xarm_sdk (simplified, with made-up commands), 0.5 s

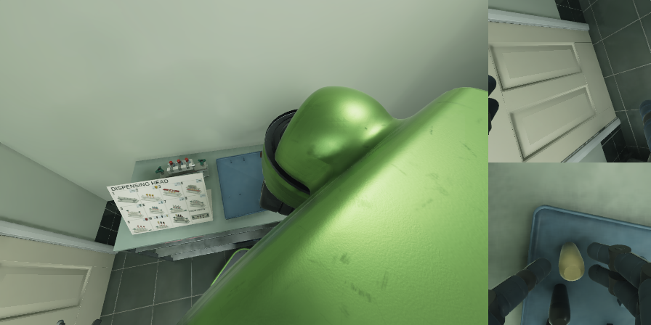R 329 -771 51, -5 2 -100, -93 38 5, 33, tips 0 -26 146, 12 24 147, -12 25 147. L 427 421 110, 68 18 -71, -68 -18 -71, 126, tips 0 75 145, 12 -74 147, -12 -74 147. Base. Head -52 55. Camera 77 -59 919, 35 -45 -82, -79 -61 0
right.set_servo_cartesian([328.9, -771.1, 51.3, 176.9, 0.2, -112.1])
right.set_gripper_position(224)
right.move_thumb(0.0, -25.8, 145.6)
right.move_index(11.5, 24.3, 146.9)
right.move_middle(-11.5, 24.5, 146.9)
left.set_servo_cartesian([427.2, 420.7, 110.0, -134.9, 0.0, -75.0])
left.set_gripper_position(850)
left.move_thumb(0.0, 75.2, 145.4)
left.move_index(11.5, -74.1, 146.5)
left.move_middle(-11.5, -74.1, 146.5)
base.move(0.0, 0.0, 0.0)
head.move(-52.1, 54.9)

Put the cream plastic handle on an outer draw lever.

right.set_servo_cartesian([329.2, -771.2, 47.0, 176.9, 0.2, -112.0])
right.set_gripper_position(130)
right.move_thumb(0.0, -15.8, 145.6)
right.move_index(11.5, 18.3, 146.9)
right.move_middle(-11.5, 18.5, 146.9)
left.set_servo_cartesian([427.1, 420.8, 110.0, -134.9, 0.0, -75.0])
head.move(-52.0, 55.0)
